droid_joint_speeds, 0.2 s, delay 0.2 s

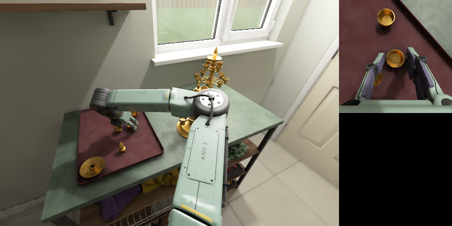R joints 25 104 -93 106 -106 87 97, 770 196 37, 46 -13 -88, -27 -96 0, 47. Torso joints 619. Base. Camera 242 -1 522, 79 -1 -62, -1 -100 0

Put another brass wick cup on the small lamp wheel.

[0.00, 0.00, 0.00, 0.00, 0.00, 0.00, 0.00, 0.76, 0.000, 0.000, 0.000, 0.00]
